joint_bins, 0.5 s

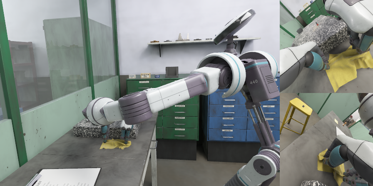R joints 92 -19 -89 64 96 -58 -63, 486 512 869, 10 14 -98, -70 72 3, 0, tips 21 47 154, 26 66 156, 9 56 79. L joints 28 81 -18 90 112 -53 -58, 595 602 865, -1 0 -100, -68 73 1, 0, tips 22 -53 154, 25 -73 156, 9 -56 79. Torso joints 473. Camera -533 1104 1401, 80 -56 -19, -58 -81 -4

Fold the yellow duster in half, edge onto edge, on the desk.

129 127 125 131 128 131 132 0 128 128 128 128 128 128 128 128 128 114 138 132 131 141 136 120 1 128 128 128 128 128 128 128 128 128 128
